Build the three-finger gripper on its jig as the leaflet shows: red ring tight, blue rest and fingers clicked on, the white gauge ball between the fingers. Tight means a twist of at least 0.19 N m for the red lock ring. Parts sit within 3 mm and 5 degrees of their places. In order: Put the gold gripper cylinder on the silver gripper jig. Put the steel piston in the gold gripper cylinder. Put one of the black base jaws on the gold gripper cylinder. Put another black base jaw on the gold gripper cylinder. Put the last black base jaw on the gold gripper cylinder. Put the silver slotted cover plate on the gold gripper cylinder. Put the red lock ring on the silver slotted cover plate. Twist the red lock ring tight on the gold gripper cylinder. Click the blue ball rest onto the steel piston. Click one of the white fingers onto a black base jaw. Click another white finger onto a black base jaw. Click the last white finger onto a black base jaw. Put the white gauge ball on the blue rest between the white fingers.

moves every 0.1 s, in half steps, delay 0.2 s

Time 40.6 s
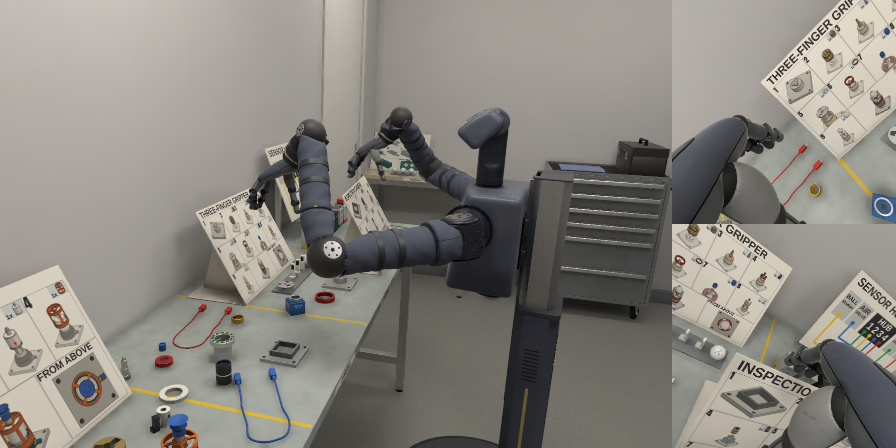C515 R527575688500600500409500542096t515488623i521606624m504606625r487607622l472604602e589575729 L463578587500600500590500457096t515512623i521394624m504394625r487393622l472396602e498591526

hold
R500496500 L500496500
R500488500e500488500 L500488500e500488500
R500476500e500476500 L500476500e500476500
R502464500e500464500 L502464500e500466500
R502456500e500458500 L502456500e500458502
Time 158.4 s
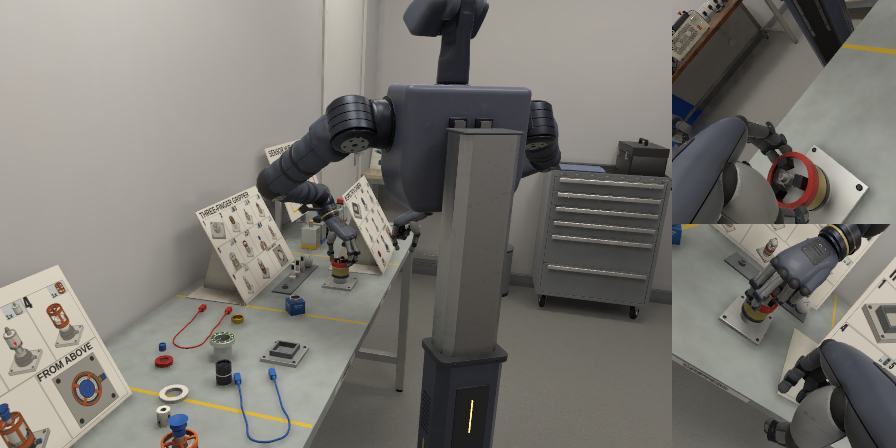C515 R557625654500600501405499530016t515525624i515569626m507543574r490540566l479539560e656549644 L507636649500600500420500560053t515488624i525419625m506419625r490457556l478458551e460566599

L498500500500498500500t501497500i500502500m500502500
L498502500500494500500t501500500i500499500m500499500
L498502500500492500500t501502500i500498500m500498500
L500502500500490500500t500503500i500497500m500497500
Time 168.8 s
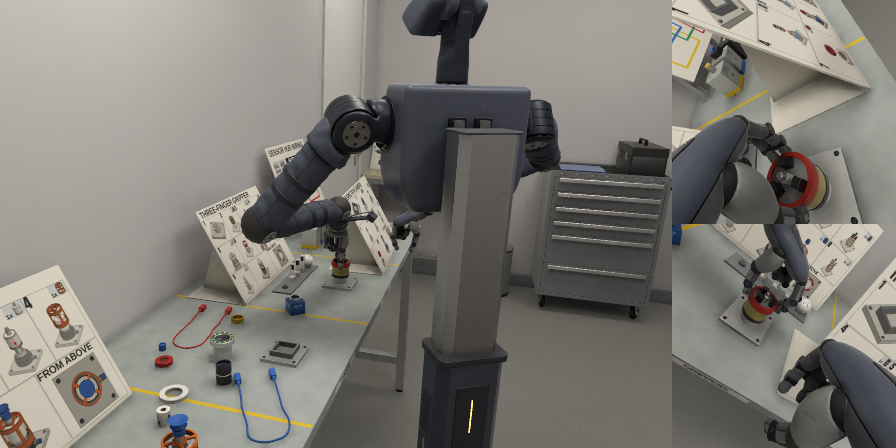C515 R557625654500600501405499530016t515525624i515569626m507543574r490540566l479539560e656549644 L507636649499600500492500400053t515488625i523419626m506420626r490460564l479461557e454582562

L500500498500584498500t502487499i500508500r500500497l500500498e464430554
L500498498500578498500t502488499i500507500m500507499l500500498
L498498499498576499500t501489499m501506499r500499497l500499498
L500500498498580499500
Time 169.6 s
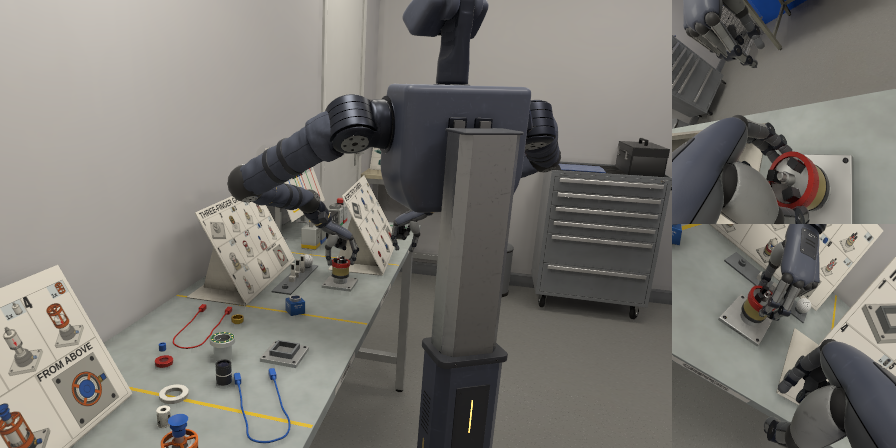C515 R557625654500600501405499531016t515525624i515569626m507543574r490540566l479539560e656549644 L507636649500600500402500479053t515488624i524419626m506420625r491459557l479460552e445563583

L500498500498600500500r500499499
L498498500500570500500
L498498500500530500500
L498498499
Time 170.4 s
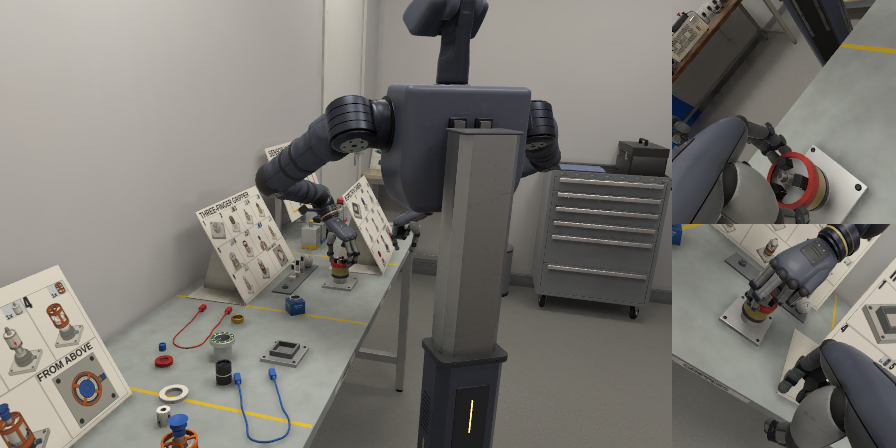C515 R557625654500600501405499530016t515525624i515569626m507543574r490540566l479539560e656549644 L507636649501600500420501561053t515488624i523419625m506420625r490458556l478459551e459563600

L500500500500494500500t500501500i500499500m500499500r500501500
L500500500500492500500t500502500i500498500m500498500r500501500
L498500499500488500500t500503500i500497500m500497500
L500500498500458500500t500504500i500496500m500496500e472498470
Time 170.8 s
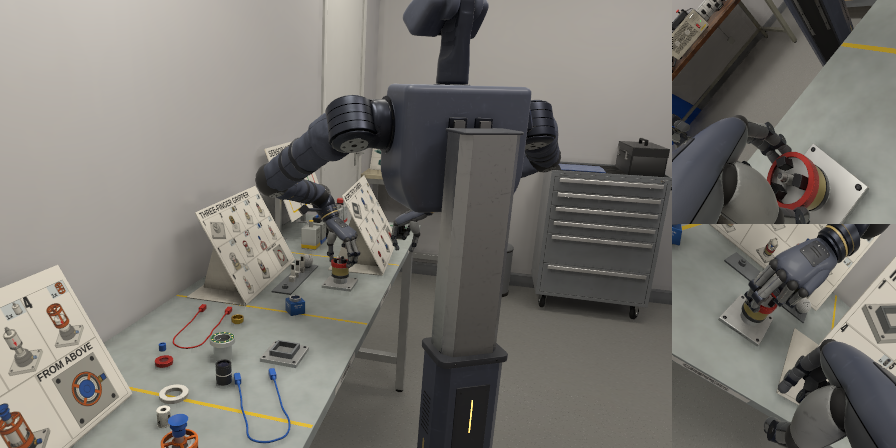C515 R557625654500600501405499530016t515525624i515569626m507543574r490540566l479539560e656549644 L507636649500600500419500559055t515489624i524418625m506419626r490457556l478459551e459563600

L500500500500422500500t500506500i500494500m500492500r500501502l501502502
L500500498500402500500m500494500r500501506l500502505
L500500498502398500500l500501504
L500500500502404500500t500501500l500501503e454492433
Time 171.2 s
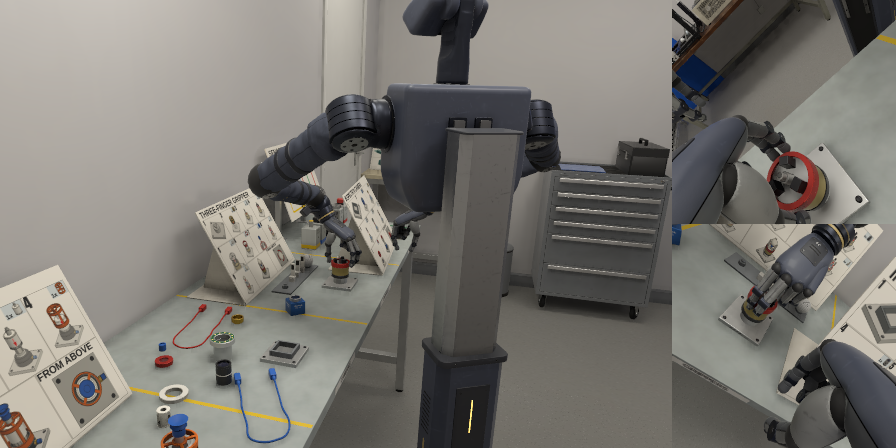C515 R557625654500600501405499530016t515525624i515569626m507543574r490540566l479539560e656549644 L507636649500600499405500531064t515493624i524413625m506414626r490459557l479459551e453563594

L502500500502410500500r500500502l500499503e466496440
L504498499502416500500r500500502e484518438
L504498499502422500500l500500503
L500500500502424500500r500500502
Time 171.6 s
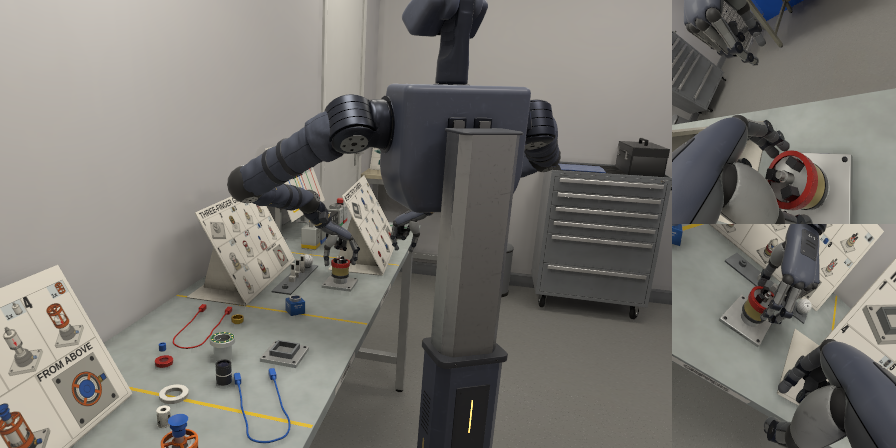C515 R557625654500600501405500530016t515525624i515569626m507543574r490540566l479539560e656549644 L507637649499600499408499461070t515496624i524411625m506411626r490459562l478461556e444563580

L502500500502422500500r500500502e517544452
L502500500500418500500l501500501
L502500500500412500500r500500501
L500500502500404502500
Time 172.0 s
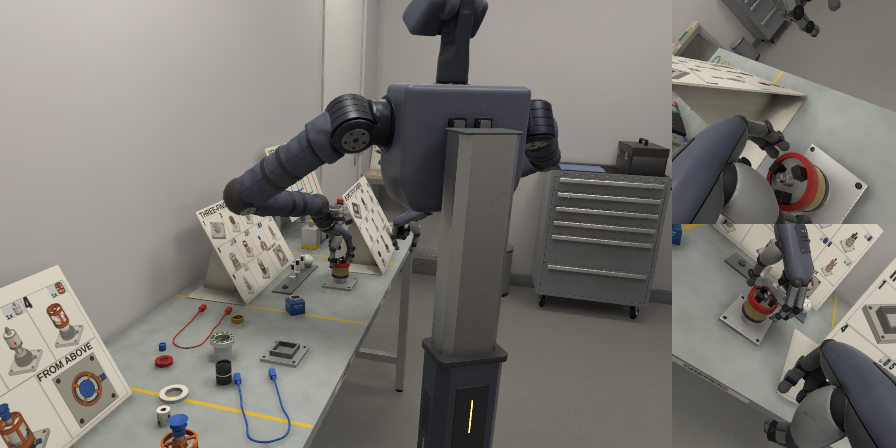C515 R557625654500600501405500530016t515525624i515569626m507543574r490540566l479539560e656549644 L507636649500600500444500417070t515496624i524411625m506411626r490460565l478461559e445570569

L500500500500400502500
L500500500500398502500
L500500500500398502500e602566513
L502500500500398502500
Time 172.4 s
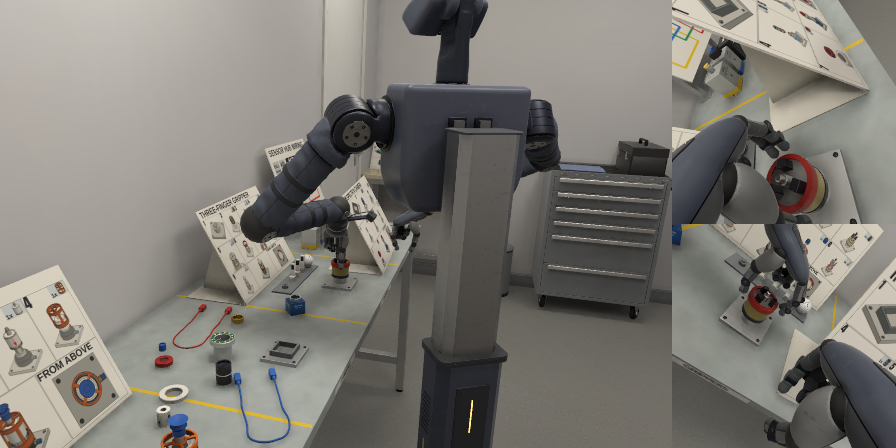C515 R557625654500600501405500530016t515525624i515569626m507543574r490540566l479539560e656549644 L507636649501600500519500402070t515496624i524411625m506411626r490460566l479461560e463589562

L502502500499398502500e611544538
L504502499496398501500
L504500499499416502500
L503500497499456502500
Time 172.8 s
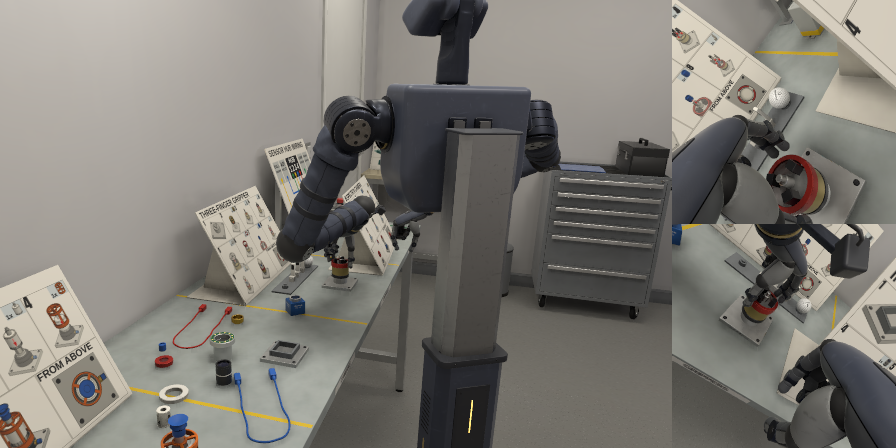C515 R557625654500600501405500530016t515525624i515569626m507543574r490540566l479539560e656549644 L507636649501600501576500435070t515496624i524411625m506411626r490460566l479461560e480597566

hold
hold
hold
L502500500498502500500t500493500i500506500m500507500
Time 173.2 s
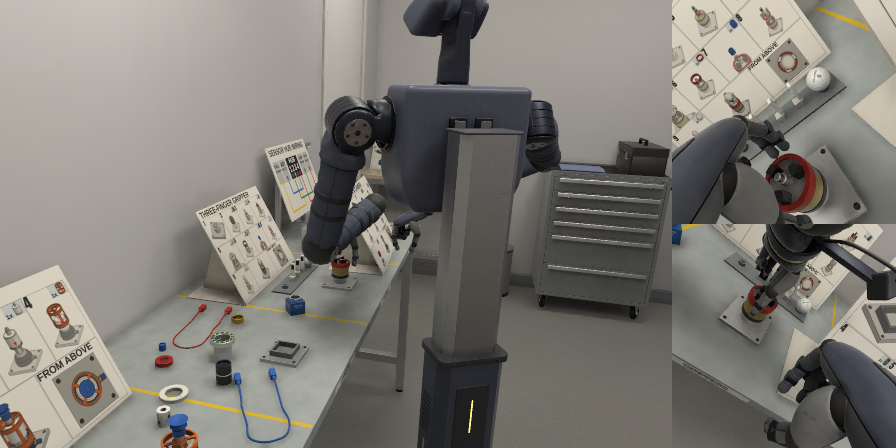C515 R557625654500600501405499530016t515525624i515569626m507543574r490540566l479539560e656549644 L507636649500600501595500468070t515496624i524411625m506411626r490460566l479461560e492600571

L502500501498504500500t500490500m500510500
L502500500500506500500t500495500m500505500
L500500498500508500500t500496500i500505500m500505500
L500500498500510500500t500499500i500501500m500502499
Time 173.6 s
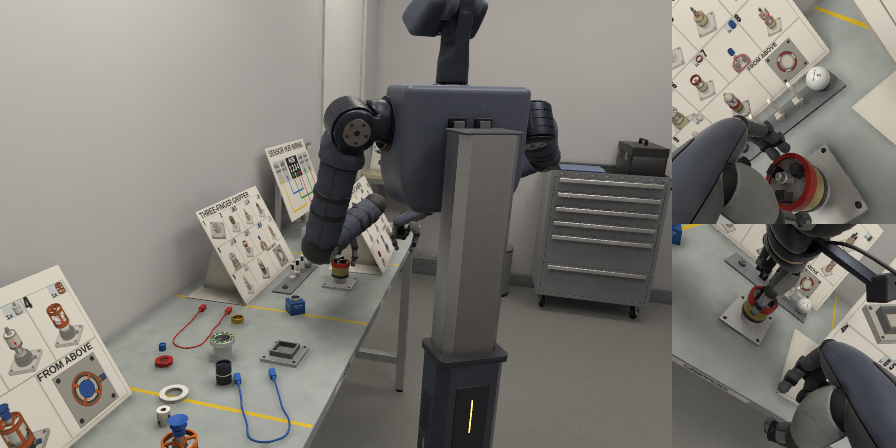C515 R557625654500600501405499530016t515525624i515569626m507543574r490540566l479539560e656549644 L507636649500600500594500467060t515491624i524415625m506416626r490460566l479461560e492600571

L500500500500516498500t500493500i500503500m500505499r500500499l500500499
L500500500500548498500t500487499i500505500m500506499r500500497l500500497e446488481
L500500500500582500500t500486499i499506500m500507499
L498500500502598500500t500485498i499507499m500509498r500500497
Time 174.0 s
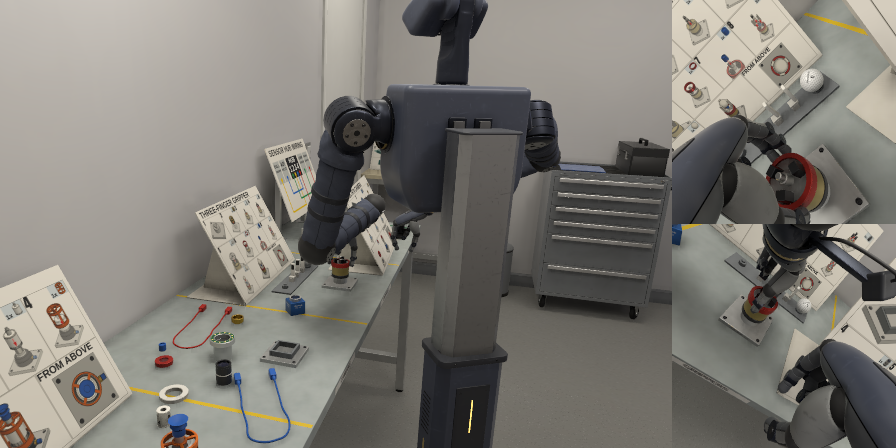C515 R557625654500600501405500530016t515525624i515569626m507543574r490540566l479539560e656549644 L507636649500600500591500459056t515489625i524418625m506418625r490460566l479461559e489599570

L498500500501600498500r500500497l501499498e391454470
L498500500500600500500t500484498m501508499l501499498
L498500500500602500500t500485498r500500497l501499498
L500500500500602498500t499486498i500505500m501507499l500500498
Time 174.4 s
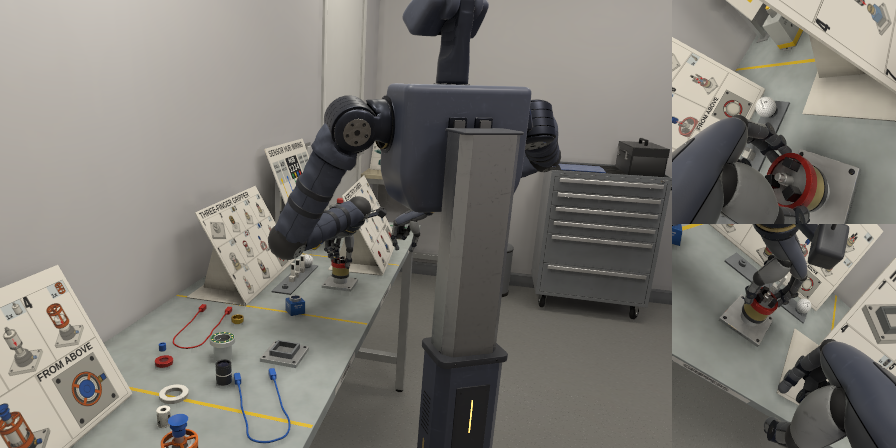C515 R557625654500600501405499530016t515525624i515569626m507543574r490540566l479539560e656549644 L507636649500600500547500411053t516488625i523420625m505419625r490460562l479460556e469593563

L500500500500600498500m500507499r499500497l500500498
L498500500500596498500t499487499l500500498
L498500500500590498500t500489499i499504500m500506499r500499498l500500498e447420551
L498500500500584498500l500499498
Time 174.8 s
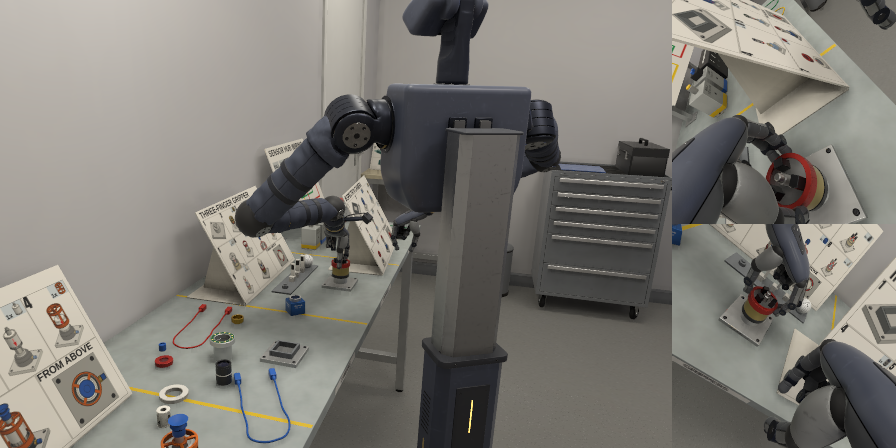C515 R557625654500600501405499530016t515525624i515569626m507543574r490540566l479539560e656549644 L507636649499600500465499406053t515488624i524420625m506419625r490460558l479460553e447574566

L496500501500578498500
L497500503500574498500r499499499l500499499
L499500502500580498500r499499499
L499500502500586498500
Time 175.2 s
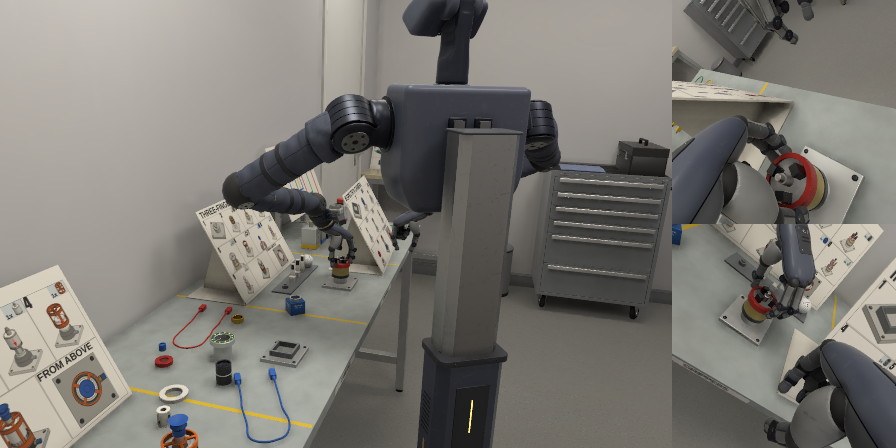C515 R557625654500600501405499530016t515525624i515569626m507543574r490540566l479539560e656549644 L507636649499600500418500443053t516488624i524419625m506419625r491459557l478459551e443563577

L499500502498592500500
L500500502498598500500
L500500502500600500500
L500500502500600500500t498489499r500499500
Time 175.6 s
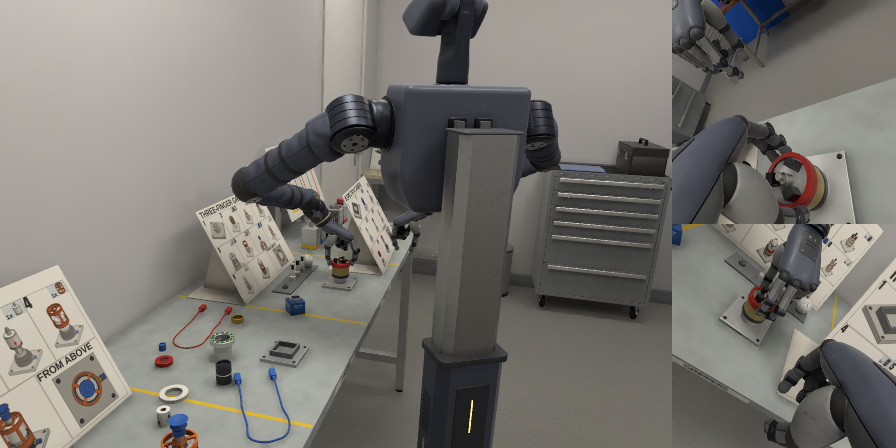C515 R557625654500600501405500530016t515525624i515569626m507543574r490540566l479539560e656549644 L507636649500600500400500505053t516488624i524419625m506419625r490458556l478458551e450564589

L500498502498572500500e544488559
L500498502498532500500
hold
hold
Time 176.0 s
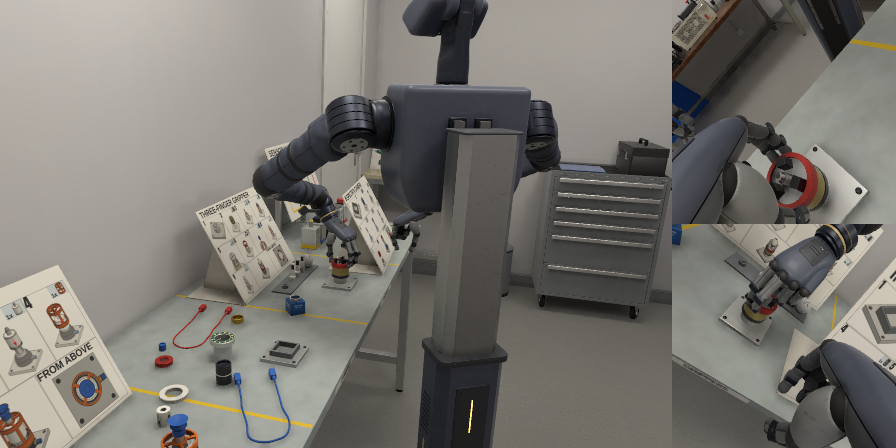C515 R557625654500600501405499530016t515525624i515569626m507543574r490540566l479539560e656549644 L507636649500600500420500559053t516488624i524419625m506419625r490457556l478458551e458563600

L500500502500498502500t499493500i500503500m500504500
L500500502500496502500t500498500i500501500m500501500
L500500502500494500500t500501500i500499500m500499500
L500502500500486500500t500503500i500498500m500498500
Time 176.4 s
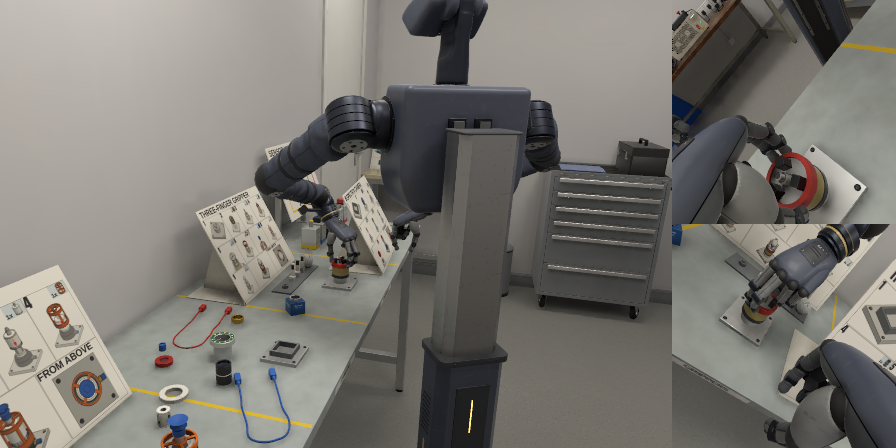C515 R557625654500600501405499530016t515525624i515569626m507543574r490540566l479539560e656549644 L507636649500600500420500559054t515488624i524419625m506418626r490457556l478458551e459563600

L500502500500452500500t500504500i500496500m500497500
L500500500500418500500t500506500i500494500m500495500r500500501l500500501
L498500499500402500500t500506500m500494500r500501502l500501504
L497500497500400500500t500504500r500502506l500501503e448496426
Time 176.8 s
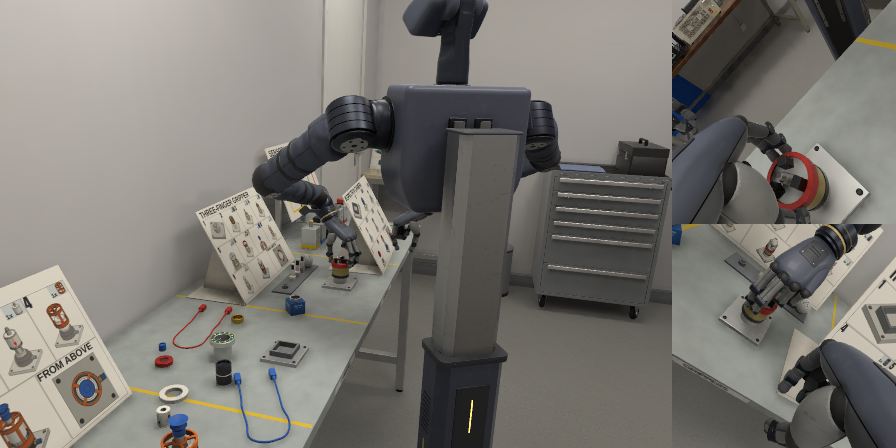C515 R557625654500600501405499530016t515525624i515569626m507543574r490540566l479539560e656549644 L507637650500600500411500545059t515490624i524416626m506416626r490457556l478458551e456563597

L500500498502404500500r500501504l501502505
L501500498502412500500l500500503e470500438
L504500499501418498500r500500502l500500503e486520437
L502500500502422500500r500500502l500500502
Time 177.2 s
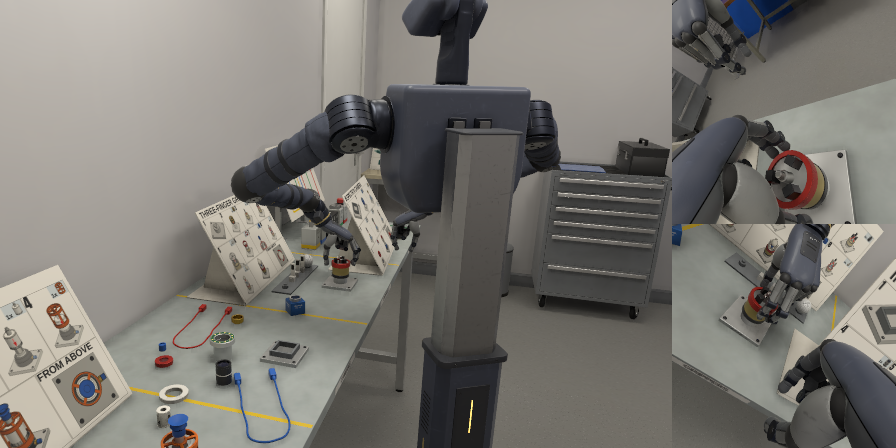C515 R557625654500600501405499530016t515525624i515569626m507543574r490540566l479539560e656549644 L507637649499600500406499467070t515496625i524411625m506411626r490459561l478460556e444564579

L500500498500424500500e504532451
L502498500500422500500r500500502
L502500500500416500500r500500502l501500501
L502500501502410501500
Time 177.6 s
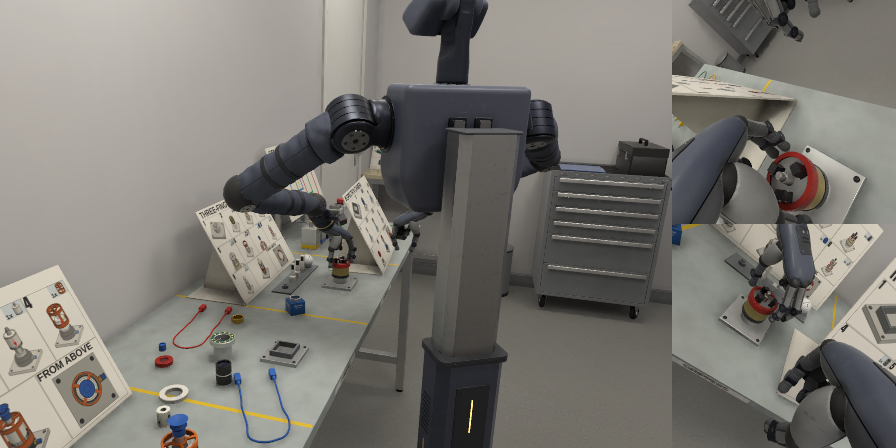C515 R557625654500600501405499530016t515525624i515569626m507543574r490540566l479539560e656549644 L507637649500600499439499421070t515496624i524411625m506411626r490459563l478460558e445571568

L500500500502404501500
L500500500500400502500r500501501l500501501
L500502500499398502500
L502500500499398502500
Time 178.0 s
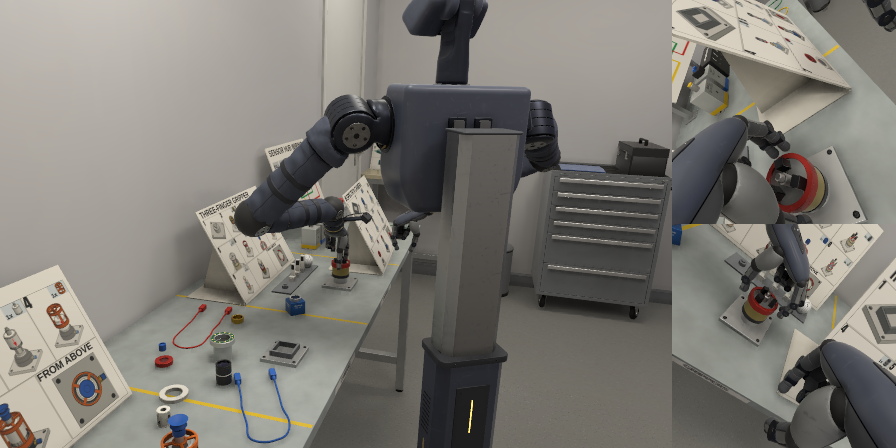C515 R557625654500600501405500530016t515525624i515569626m507543574r490540566l479539560e656549644 L507636649501600500503500400070t515496624i524411625m506411626r490459565l479460559e458586562

L502500500499398502500e608552526
L502502500499398502500
L501502498499398502500
L503502495499420502500e585516540
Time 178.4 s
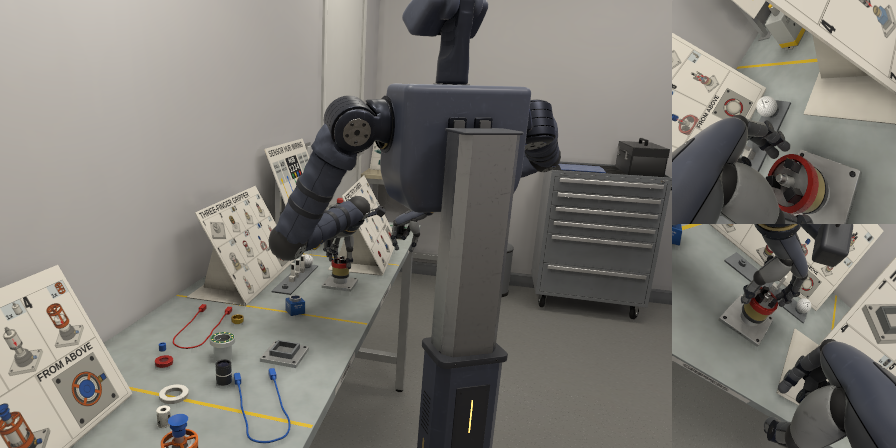C515 R557625654500600501405500530016t515525624i515569626m507543574r490540566l479539560e656549644 L507636650501600501564500423070t515496624i524411625m506411626r490460566l478461560e475596564

L503500497499460502500
hold
hold
hold
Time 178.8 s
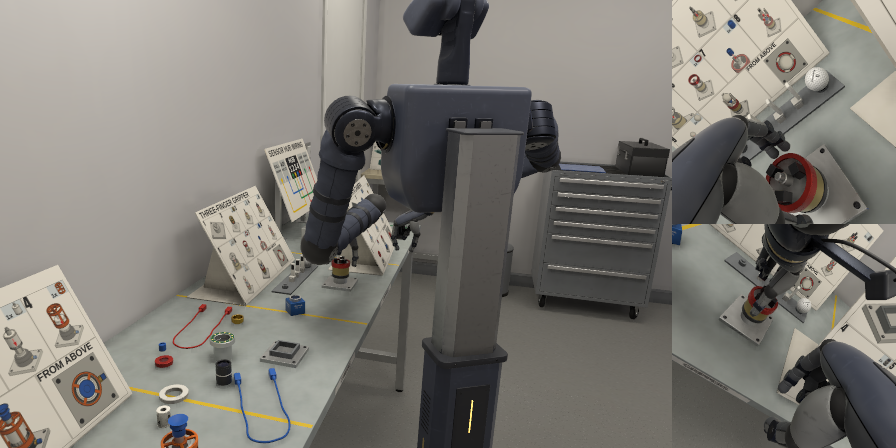C515 R557625654500600501405499530016t515525624i515569626m507543574r490540566l479539560e656549644 L507636649500600501595500468070t515496624i524411625m506411626r490460566l478461560e492600571

hold
L502500500498502500500t500492500i500505500m500508500
L500500500498504500500t500490500m500510500
L498500500500506500500t500496500m500505500
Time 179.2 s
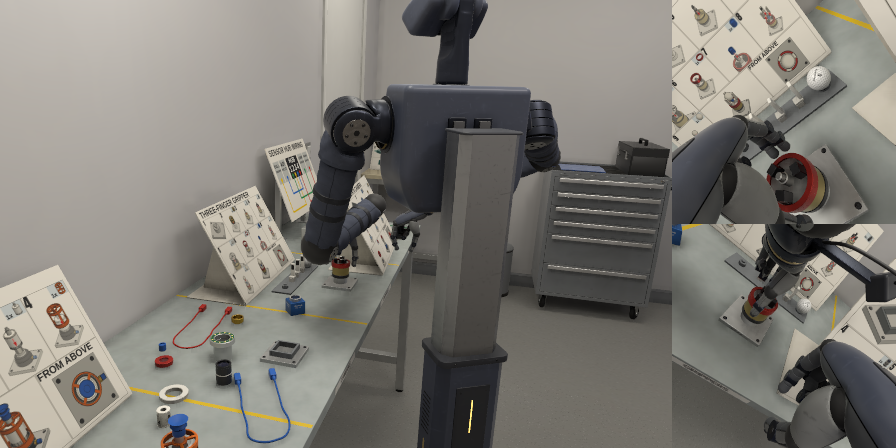C515 R557625654500600501405500530016t515525624i515569626m507543574r490540566l479539560e656549644 L507636649500600501595500468070t515496624i524411625m506411626r490460566l478461560e492600571

L498500500500508500500t500496500i500505500m500504500
L500500500500510500500t499500500i499500500m500501500
L500500500500516500500t500494500i499502500m500504499r500500499l501500499
L500500500500548500500t500489499i499504500m500506499r500500497l501500497
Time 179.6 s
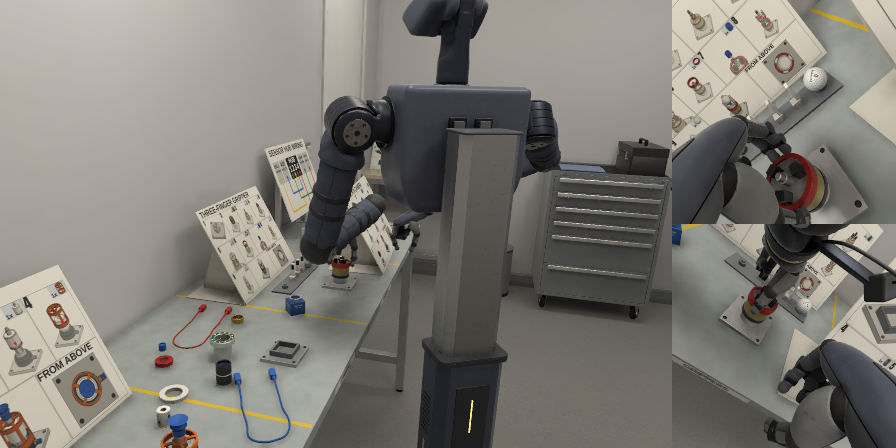C515 R557625654500600501405499530016t515525624i515569626m507543574r490540566l479539560e656549644 L507637649500600500593500464057t516490625i524417625m506418626r490460566l478461560e491599570

L500500500500582498500t500485498i500506499m500507498
L498500499500598498500r500500497l501500497e394466463
L498500499502600500500t500484498i500506499m501509498r500500497l501500497
L498500500502600500500t499485499
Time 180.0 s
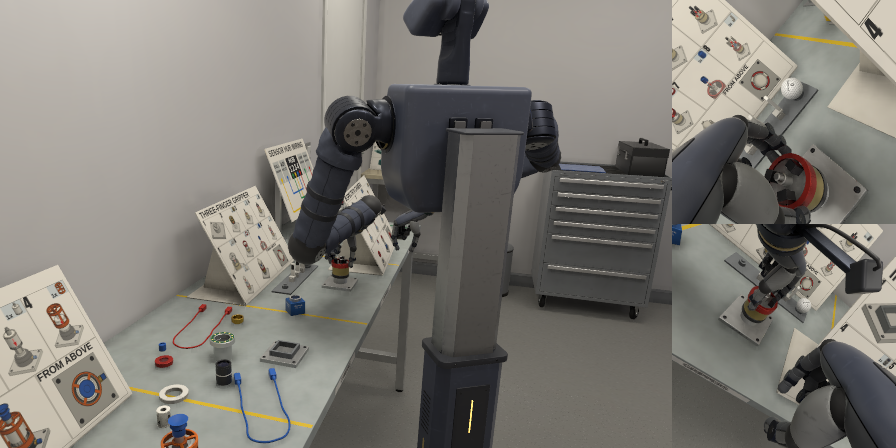C515 R557625654500600501405499530016t515525624i515569626m507543574r490540566l479539560e656549644 L507637649500600500569500428054t516488624i523419625m506419625r490460563l479461557e475596564

L500500500500602498500t499486499r500500497l500500498e397432493
L500498500500602498500i499505500m500508499r500499497l500500498
L498500500500600498500t499487499
L498500500500594498500m500507499r500499498l500499498
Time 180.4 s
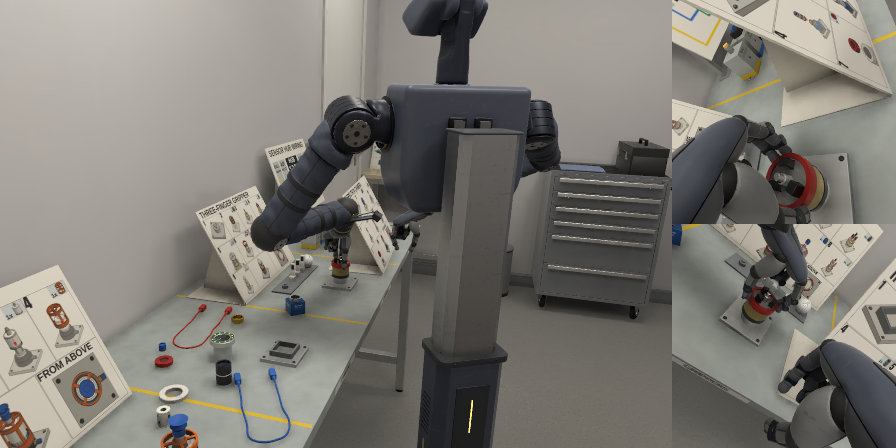C515 R557625654500600501405499530016t515525624i515569626m507543574r490540566l479539560e656549644 L507637649499600500501500400053t516488625i524420625m506420625r490460560l479461554e454582563

L498500500500588498500t499488499i500504500r500499498
L498500500500582498500e464432552
L496500501500576498500r499499499l500499499
L496500501500574498500r499499499
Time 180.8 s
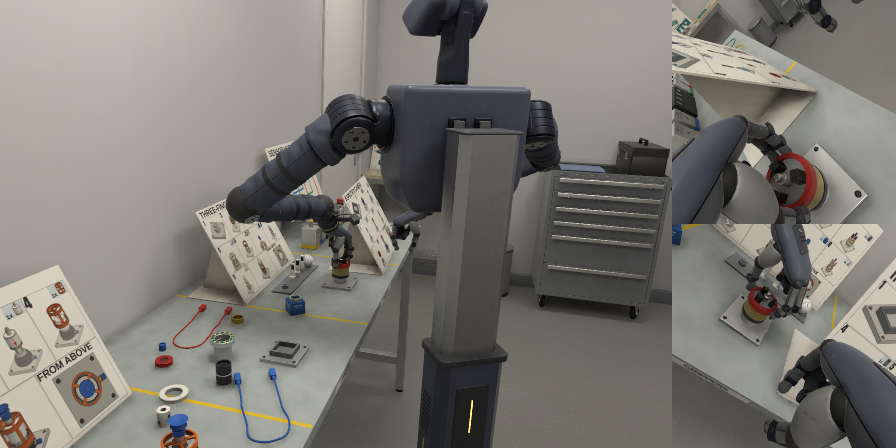C515 R557625654500600501405499530016t515525624i515569626m507543574r490540566l479539560e656549644 L507637649499600500444499417054t516488625i524420625m506420625r490459557l479460552e445571569

L498500500500580498500
L499500502500586498500
L499500502500592500500
L499500502498596500500
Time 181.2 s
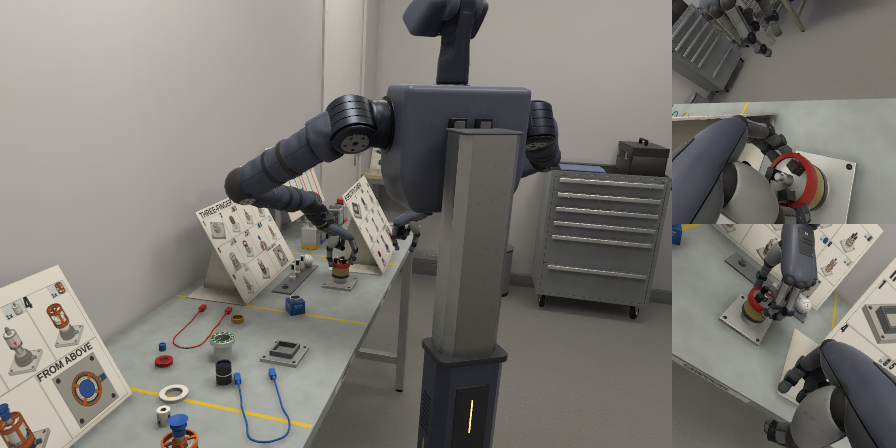C515 R557625654500600501405499530016t515525624i515569626m507543574r490540566l479539560e656549644 L507637649500600500408500461054t516488625i524419625m506419625r490458556l478459551e444563579

L499500502498600500500
L500500502498602500500
L500498502500576500500
L500498502500536500500i499505500r500499499l500499500
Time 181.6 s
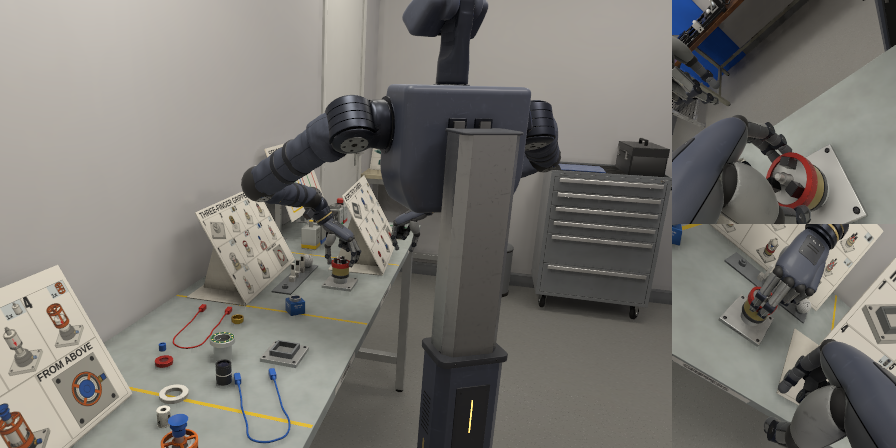C515 R557625654500600501405500530016t515525624i515569626m507543574r490540566l479539560e656549644 L507637649500600500405500530054t516488625i524419625m506419625r490458556l478459551e453564593

hold
hold
hold
hold
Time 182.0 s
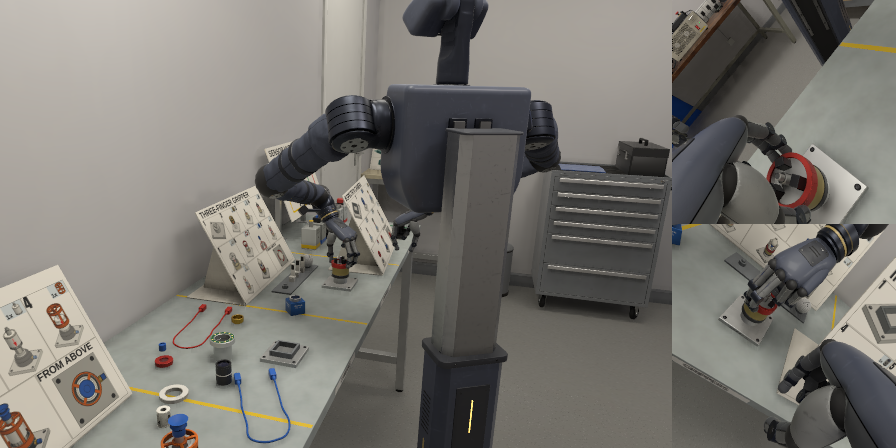C515 R557625654500600501405499530016t515525624i515569626m507543574r490540566l479539560e656549644 L507637649500600500420500561054t517488625i524419626m506419625r490457556l478458551e459564600

hold
L501498504
Le501492506
hold
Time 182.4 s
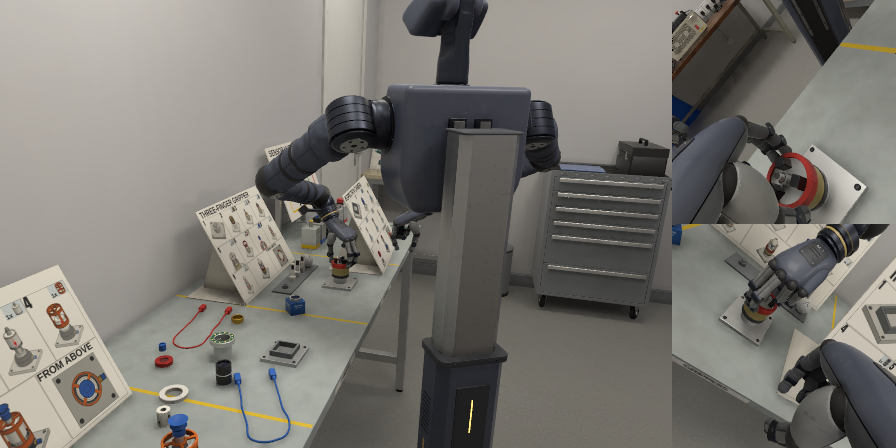C515 R557625654500600501405499530016t515525624i515569626m507543574r490540566l479539560e656549644 L507637649500600500420500561054t517488625i524419626m506419625r490457556l478458551e459564600

hold
hold
L500500502500498500500t498491499i500504499m500506499
L500500502500494500500t499497500i500501500m500502500
L500500502500492500500t500501500i500499500m500499500
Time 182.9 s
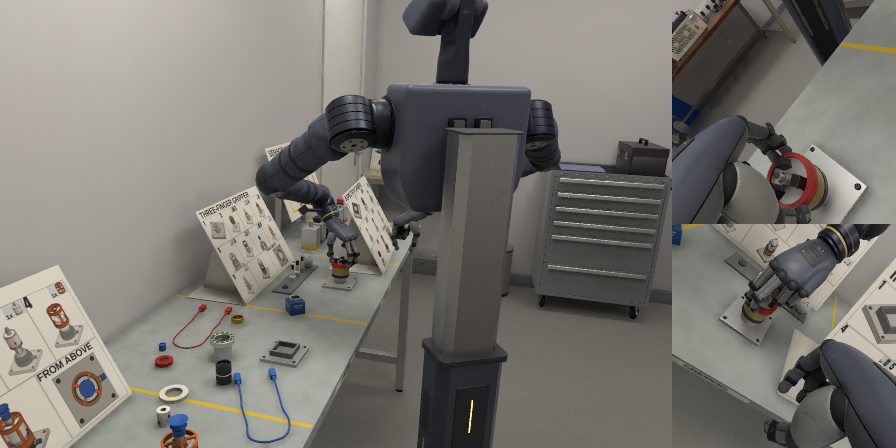C515 R557625654500600501405499530016t515525624i515569626m507543574r490540566l479539560e656549644 L507637649500600500420500561054t517488625i524419626m506419625r490457556l478458551e459563601

L500500502500486500500t500502500i500498500m500498500
L500500500500454500500t500504500i500497500m500497500
L500502500500418500500t500505500i500495500m500495500r500500501
L497502497500402500500t499506500i500494500m500494500r500501502l500500503e444502425
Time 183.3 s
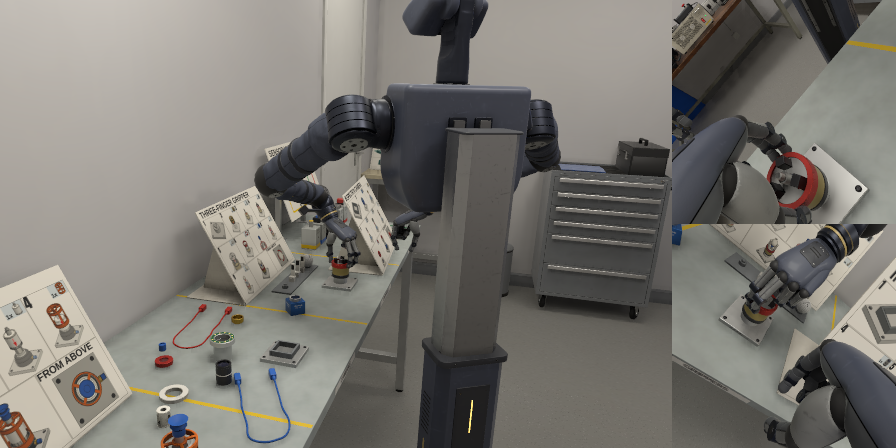C515 R557625654500600501405499530016t515525624i515569626m507543574r490540566l479539560e656549644 L507637649500600500417500555057t517489625i524417626m507417626r490457556l478458551e458563599

L497500497500400500500r500502506l501502505
L500498498502406500500t498502500r500501504l500501503
L502500500502412500500r500503504l501502505e470504438
L503500497500416500500r500502504e484520438
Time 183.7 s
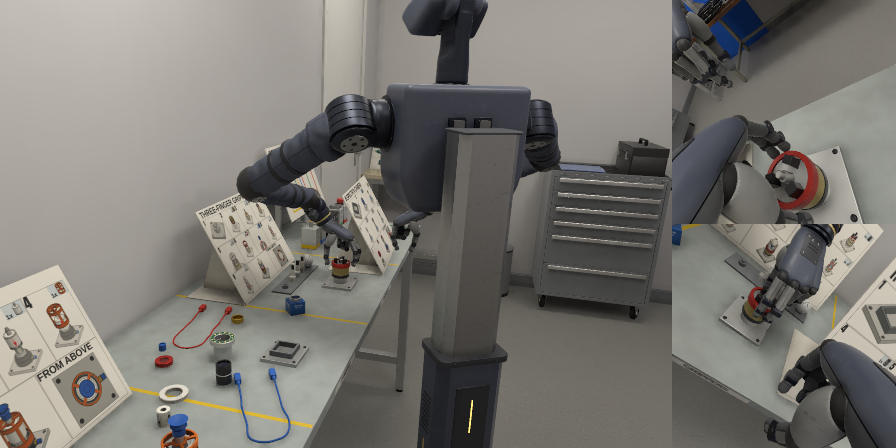C515 R557625654500600501405499530016t515525624i515569626m507543574r490540566l479539560e656549644 L507637650499600499400499492069t516495625i524411625m507411626r490458558l478459554e448564586

L501500498500420500500
L500500500502424500500l500500502e506532451
L502500500502422500500r500499501
L504500499502418500500r500499501
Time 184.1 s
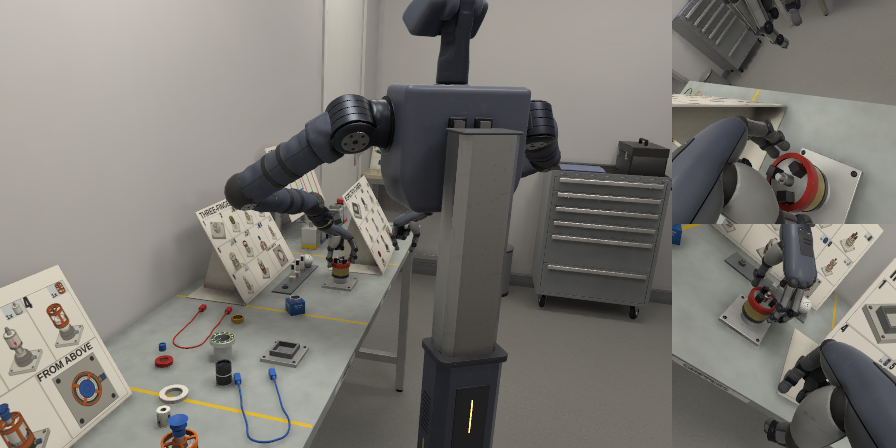C515 R557625654500600501405499530016t515525624i515569626m507543574r490540566l479539560e656549644 L507637649499600499424499435070t515496625i524411625m507411626r490461564l479461558e444567573

L502500500500412502500r500499501
L500500500500404502500r500500501l501500500
L500502500500398502500r500500501
L500502500500398502500
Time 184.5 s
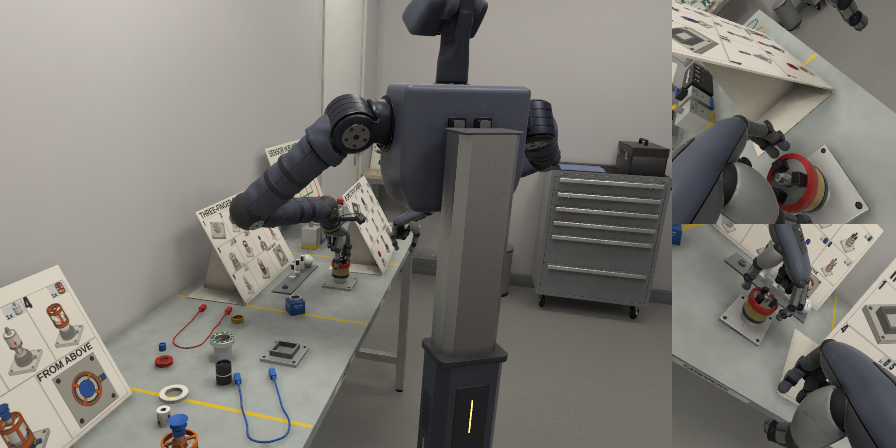C515 R557625654500600501405500530016t515525624i515569626m507543574r490540566l479539560e656549644 L507637649501600500475500403070t515496625i524411625m507411626r490460565l478461559e450578564

L500500500500398502500e603562515
L502502500499398502500
L502502500498398500500
L501502498498398500500e611528546
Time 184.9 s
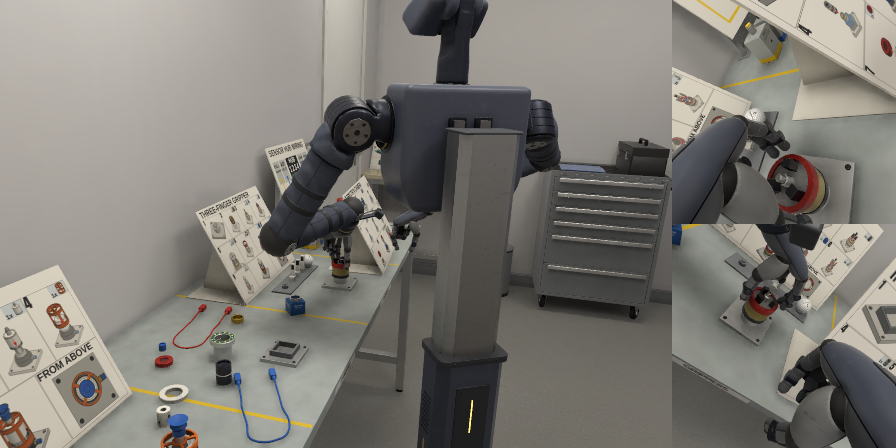C515 R557625654500600501405500530016t515525624i515569626m507543574r490540566l479539560e656549644 L507636650501600501548500412070t515496625i524411625m507411626r490460566l479461559e470593562

L503500497497420503500
L503500497497460503500
hold
hold
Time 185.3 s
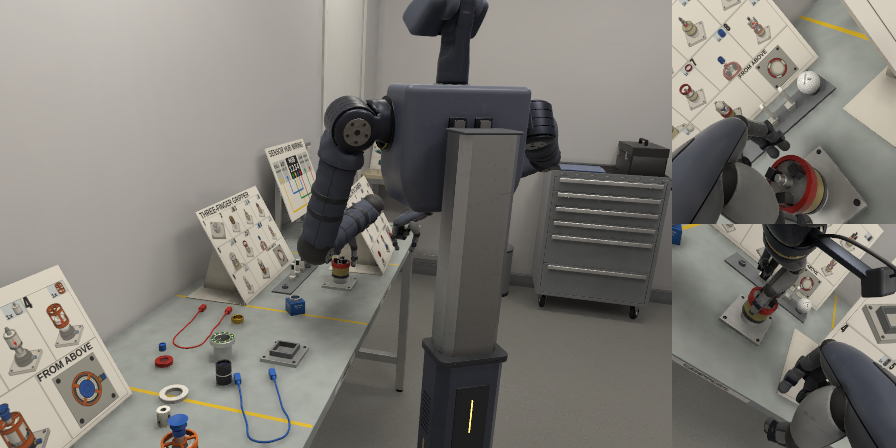C515 R557625654500600501405499530016t515525624i515569626m507543574r490540566l479539560e656549644 L507636650500600501593500464070t515496625i524411625m507411626r490460566l479461559e491600570

hold
hold
hold
L502500500
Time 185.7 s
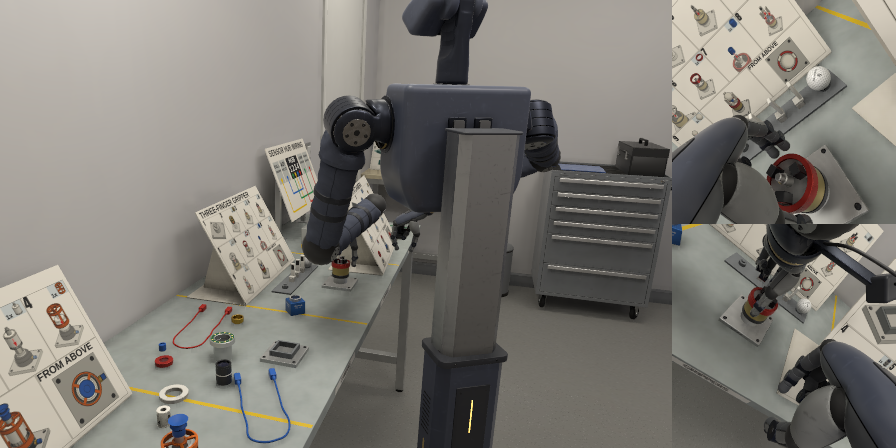C515 R557625654500600501405500530016t515525624i515569626m507543574r490540566l479539560e656549644 L507637649500600500595500468070t515496625i524411625m507411626r490460566l479461559e493600571

hold
hold
L500502498500502500500t500497500i500504500m500504500
L502502500500504500500t500490500i500512500m500512500
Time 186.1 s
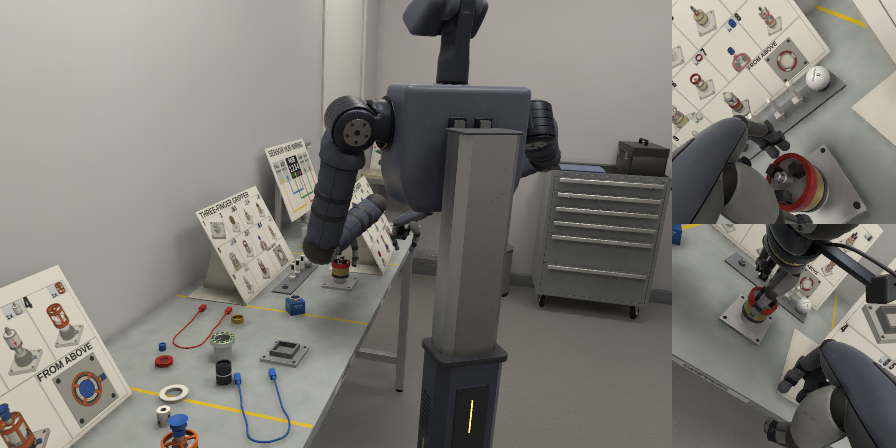C515 R557625654500600501405499530016t515525624i515569626m507543574r490540566l479539560e656549644 L507637649500600500595500468070t515496625i524411625m507411626r490460566l479461559e493600571

L500500500500506500500t500490500
L500498500500508500500t500490500i500510500m500506500
L502500500500508500500t500499500i499501500m500502499
L502500500500516500500t500491499i499504499m500505498r500499498l500500498
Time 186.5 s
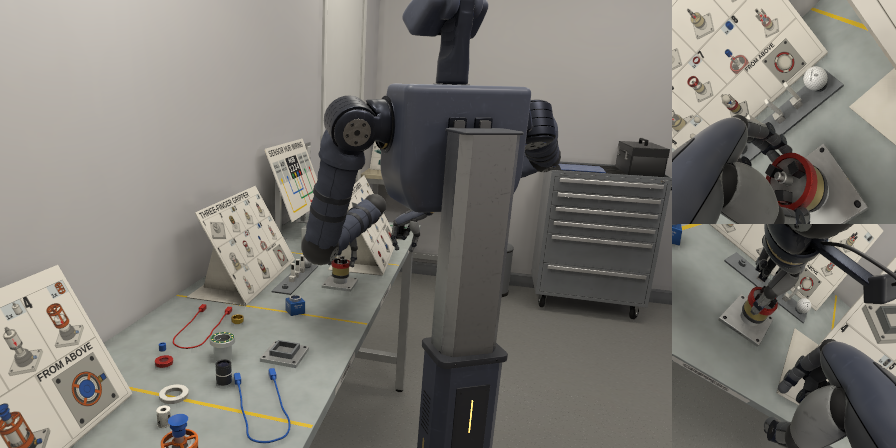C515 R557625654500600501405500530016t515525624i515569626m507543574r490540566l479539560e656549644 L507637649500600500593500464055t515489625i524419626m506419626r490460566l479461559e492600570

L500500500500550500500t501483498i499508499m500509498r500500497
L500500500500586498500t501482498i499510499m500510498l501500497e404478464
L500498498500602498500t501480497i499512499m500513498r500500497
L500498500500604498500t501480497r500500497l501499498
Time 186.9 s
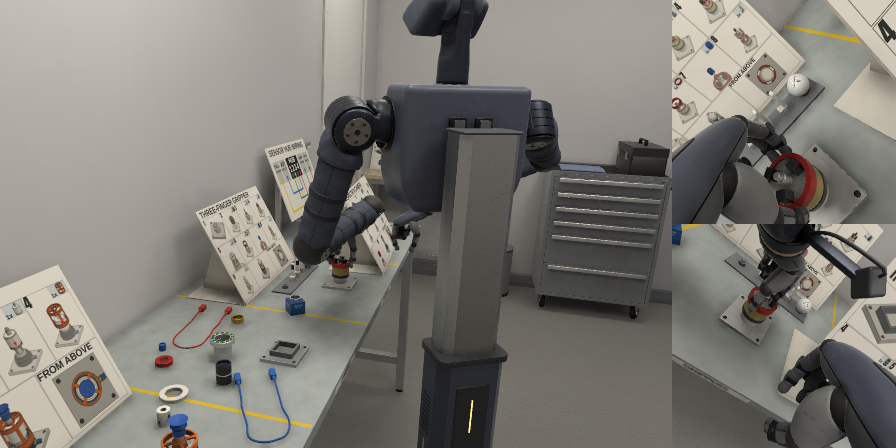C515 R557625654500600501405499530016t515525624i515569626m507543574r490540566l479539560e656549644 L507637649500600500575500433053t515488625i524419625m506419625r490460563l479461557e481597566

L500500500502606500500l500500498e390440480
L502500500501606498500r500500497l500500498
L502498500500604498500
L502500500500604498500r500499497l500499498
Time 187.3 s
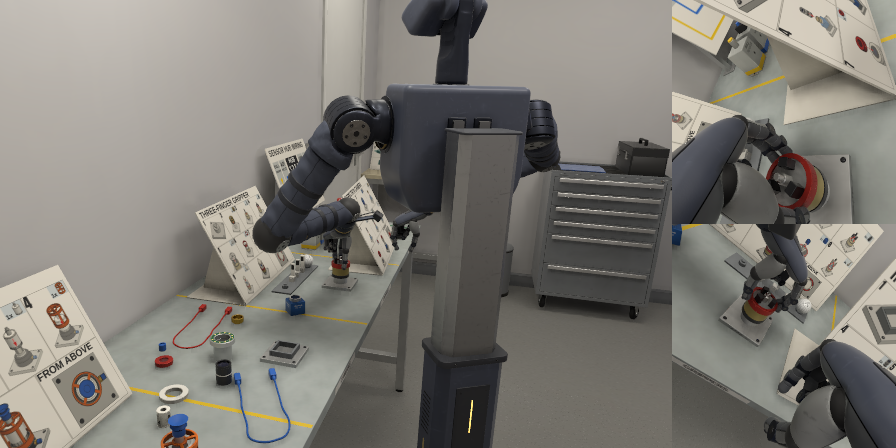C515 R557625654500600501405499530016t515525624i515569626m507543574r490540566l479539560e656549644 L507637649499600500505500400052t515488625i524421625m506420626r490460560l479460555e458585562

L500500500500594498500
L500500500500582498500e455428551
L498500500498578499500t501479497r500499498l500499498
L498500500498576499500
